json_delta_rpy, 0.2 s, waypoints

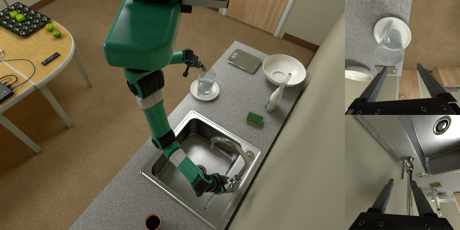R 376 -344 189, 59 29 -75, -45 90 0, 48. L 167 334 229, 25 52 -82, -94 33 -7, 80. Base. Camera 162 -689 1261, -8 54 -84, 99 15 0

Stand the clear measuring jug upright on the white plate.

{"done": true}
